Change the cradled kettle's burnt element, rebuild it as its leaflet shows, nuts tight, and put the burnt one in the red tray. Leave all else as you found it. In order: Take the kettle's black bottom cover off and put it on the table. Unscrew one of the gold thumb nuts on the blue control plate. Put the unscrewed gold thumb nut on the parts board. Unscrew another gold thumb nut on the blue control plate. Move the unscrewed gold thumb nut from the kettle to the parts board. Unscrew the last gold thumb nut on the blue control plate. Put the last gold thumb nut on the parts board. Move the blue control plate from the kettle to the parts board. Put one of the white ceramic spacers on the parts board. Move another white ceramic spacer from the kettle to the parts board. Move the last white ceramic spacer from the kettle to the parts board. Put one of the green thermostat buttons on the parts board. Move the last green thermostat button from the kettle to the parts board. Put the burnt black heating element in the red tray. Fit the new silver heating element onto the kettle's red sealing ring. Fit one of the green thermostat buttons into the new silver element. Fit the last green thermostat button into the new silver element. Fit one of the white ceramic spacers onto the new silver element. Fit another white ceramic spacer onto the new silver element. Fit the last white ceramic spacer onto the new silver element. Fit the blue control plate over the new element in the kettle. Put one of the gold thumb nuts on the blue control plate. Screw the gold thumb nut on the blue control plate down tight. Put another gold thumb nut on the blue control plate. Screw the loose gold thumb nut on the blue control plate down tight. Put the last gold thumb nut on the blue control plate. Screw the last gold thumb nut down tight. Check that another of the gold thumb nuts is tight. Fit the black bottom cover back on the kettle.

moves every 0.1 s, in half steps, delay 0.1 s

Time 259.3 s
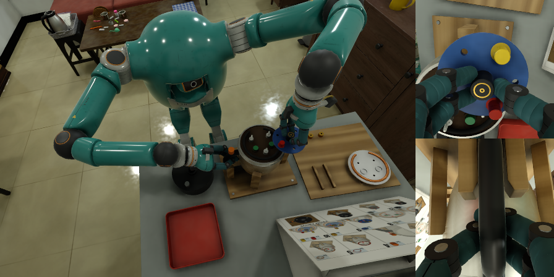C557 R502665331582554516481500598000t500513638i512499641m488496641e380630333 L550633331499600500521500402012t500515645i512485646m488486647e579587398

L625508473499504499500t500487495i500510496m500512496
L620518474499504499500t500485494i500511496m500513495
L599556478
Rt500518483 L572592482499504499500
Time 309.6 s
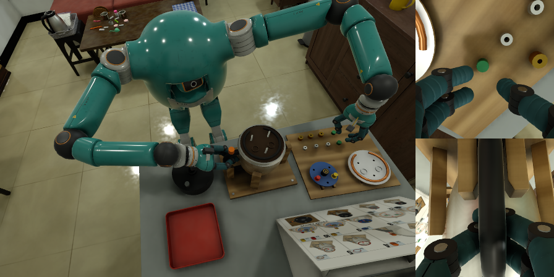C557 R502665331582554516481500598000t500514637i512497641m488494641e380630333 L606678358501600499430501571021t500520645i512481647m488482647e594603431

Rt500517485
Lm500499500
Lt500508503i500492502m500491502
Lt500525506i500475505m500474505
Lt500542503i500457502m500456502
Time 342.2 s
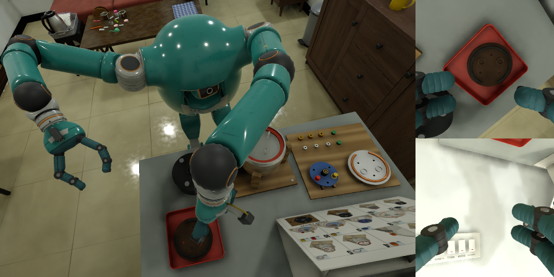C557 R414618301553554435578500563050t500466646i512533647m488533647e341593401 L489633279491599487439484423049t500534631i512467632m488468632e533588350

L552500581506538497500
L560498593504538496500
L561498597506538494500
L561498597506540494500
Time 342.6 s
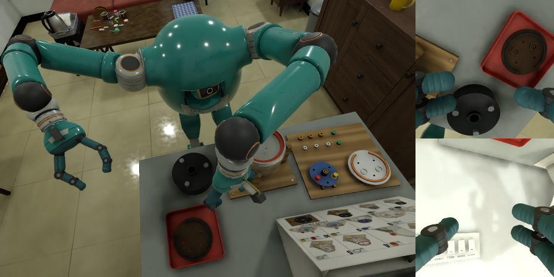C557 R414617301553554435578500563050t500466646i512533647m488533647e341593401 L500633297492599492419489443049t500534631i512467632m488468632e557583358

L563500598506540494500
L564500597506540494500e583492553
L563500595506538494500e576494557
L559498591503538494500e567500554
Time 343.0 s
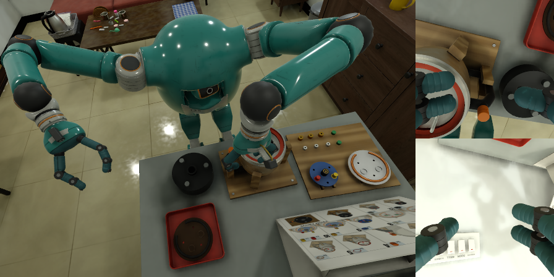C557 R414617301553554435578500563050t500466646i512533647m488533647e341593401 L512633315494600497406493466049t500534631i512467632m488468632e572582366

L552500581503540494500e557504550
L540500561504540493500
L529500544504538493500
L515500524501524496500
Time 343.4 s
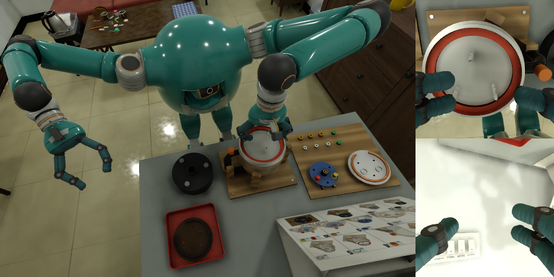C557 R414617301553554435578500563050t500466646i512533647m488533647e341593401 L523633333498600499400498494049t500534631i512467632m488468632e584582377

hold
hold
hold
L525500497t500492499i500507499m500507499
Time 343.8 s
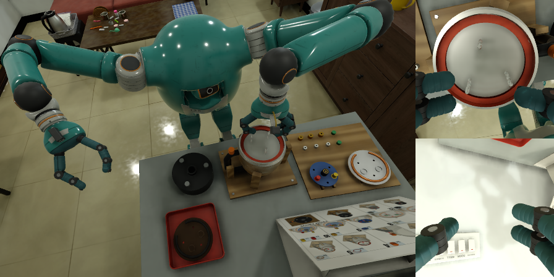C557 R414617301553554435578500563050t500466646i512533647m488533647e341593401 L525633336500600499400500505049t500534631i512467632m488468632e586583379

L555500496501502499500t500488499i500512499m500512499
L588500495
L609500491500502500500t500488499i500512499m500512499e548520554
L620500491501502501500t500491499i500506499m500506499e546520558
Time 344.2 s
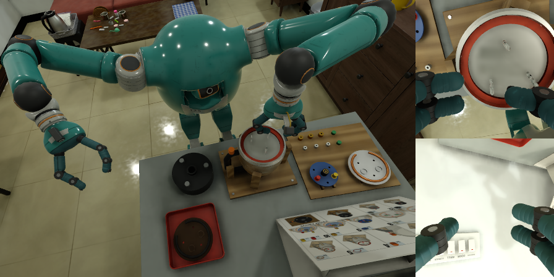C557 R414617301553554435578500563050t500466646i512533647m488533647e341593401 L535633335500600500400500506031t500524630i512476631m488477631e591585384

L620500491500504500500t500493500i500505500m500505500e539520554
L622500490t500499500i500502500m500502500e532520550
L622500490t500501498i500506498m500506498e526522541
L623500491500502500500t500501500i500503500m500503500e521518536
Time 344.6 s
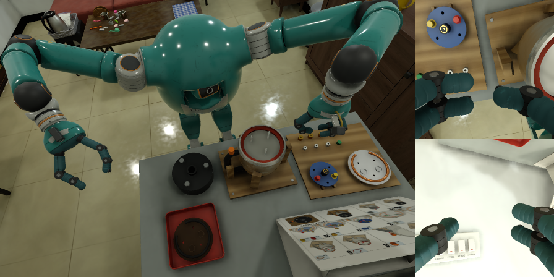C557 R414618301553554435578500563050t500466646i512533647m488533647e341593401 L565633333500600500400500508015t500516630i512483631m488484631e602591398

L625500490t500496497i500505498m500505498e515512530
L622500490500502497500t500487493i500510495m500510495
L622500490500502497500t500498500i500502500m500502500
L622500490t500495498i500505498m500504498
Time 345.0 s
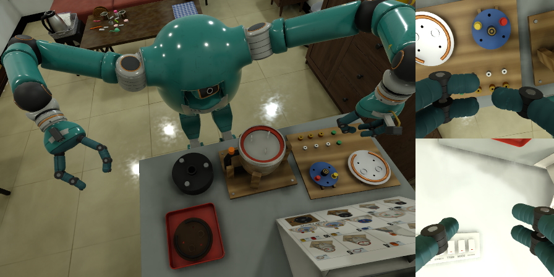C557 R414617301553554435578500563050t500466646i512533647m488533647e341593401 L589633332499600500400499509005t500512626i512489628m488490628e604593402

L622502490499504499500t500506505i500494504m500494504
L616516490
L610536490
L591566492501502499500t500502501i500498501m500498501e499516482
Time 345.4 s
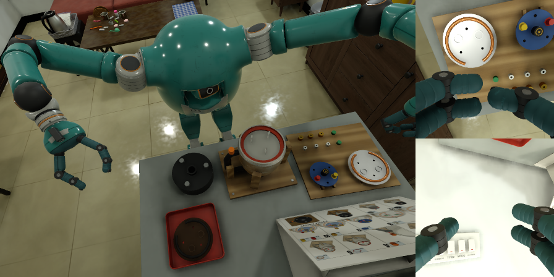C557 R414617301553554435578500563050t500466646i512533647m488533647e341593401 L616634330499600500401499511007t500512629i512489630m488489630e604596401

L565594492m500499500
L537612495499504499500
L517620497
L506616500
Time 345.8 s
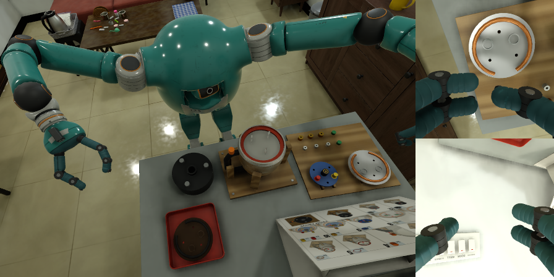C557 R414617301553554435578500563050t500466646i512533647m488533647e341593401 L631657329500600501401500513011t500514629i512487631m488487631e606603398

L500604500
L500580500
L500556500
L499528499
